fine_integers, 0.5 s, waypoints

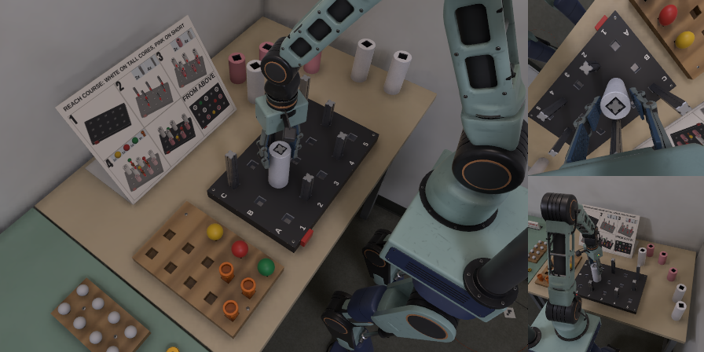R 412 64 138, -1 0 -100, 48 88 -1, 61. Camera 84 574 929, 33 -46 -82, -80 -59 0
41217,6362,13840,-7783,-30362,56,6144

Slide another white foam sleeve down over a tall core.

41286,6286,18267,-7785,-30362,55,6147
